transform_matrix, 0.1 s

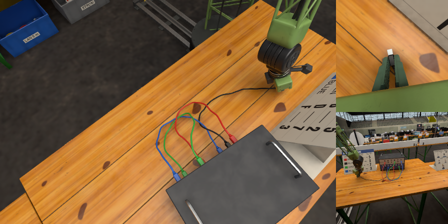R 810 328 2, -19 38 -91, 90 44 0, 14. Base. Camera 1358 95 726, -38 -18 -91, -35 94 -4
matrix: -0.400 0.897 -0.189 0.810 0.813 0.442 0.380 0.328 0.424 -0.002 -0.906 0.002; gripper: 0.014
base: 0.000 0.000 0.000

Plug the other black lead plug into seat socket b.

matrix: -0.399 0.897 -0.190 0.810 0.813 0.442 0.379 0.328 0.424 -0.004 -0.906 0.002; gripper: 0.007
